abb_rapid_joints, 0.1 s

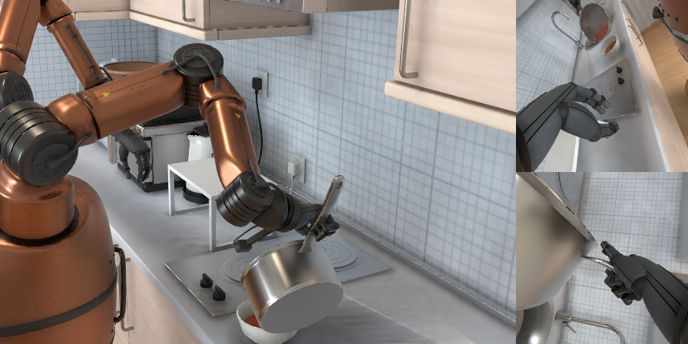R joints -16 77 -84 122 -34 -90 6, 485 -409 263, 55 -44 -72, 76 62 20, 0, tips 54 81 67, 19 35 53, 4 35 50, -10 35 46. L joints 49 26 22 136 -136 -15 45, 335 220 227, 0 0 -100, -51 86 0, 24, tips 13 -21 104, 20 -58 105, 5 -57 105, -8 -34 55. Torso joints 342. Camera -174 -1294 776, 47 82 -32, 87 -49 1
T_ROB_R: MoveAbsJ [-16.4,77.0,-84.1,121.7,-34.3,-89.8,6.0], vmax, fine, tool0;
T_ROB_R: g_MoveTo 0.0;
T_ROB_R: Set_thumb [54.1,80.6,66.5];
T_ROB_R: Set_index [18.7,35.2,53.1];
T_ROB_R: Set_middle [3.9,35.0,49.7];
T_ROB_R: Set_ring [-10.3,34.5,45.7];
T_ROB_L: MoveAbsJ [49.5,25.8,22.3,135.7,-135.8,-14.6,44.5], vmax, fine, tool0;
T_ROB_L: g_MoveTo 24.2;
T_ROB_L: Set_thumb [13.0,-20.8,104.3];
T_ROB_L: Set_index [20.1,-58.0,105.3];
T_ROB_L: Set_middle [5.4,-57.3,105.4];
T_ROB_L: Set_ring [-8.4,-34.1,55.0];
Set_torso [341.5];

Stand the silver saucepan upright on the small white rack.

T_ROB_R: MoveAbsJ [-13.8,75.3,-83.8,119.8,-37.3,-91.1,8.8], vmax, fine, tool0;
T_ROB_R: Set_thumb [53.6,80.2,66.9];
T_ROB_R: Set_index [18.9,37.0,49.6];
T_ROB_R: Set_middle [3.9,37.1,46.5];
T_ROB_R: Set_ring [-10.4,36.0,43.5];
T_ROB_L: MoveAbsJ [49.6,25.7,22.3,135.8,-135.7,-14.6,44.4], vmax, fine, tool0;
T_ROB_L: g_MoveTo 24.1;
T_ROB_L: Set_thumb [13.0,-20.5,104.5];
T_ROB_L: Set_index [20.1,-58.6,105.3];
T_ROB_L: Set_middle [5.4,-57.2,105.4];
T_ROB_L: Set_ring [-8.4,-33.8,54.2];
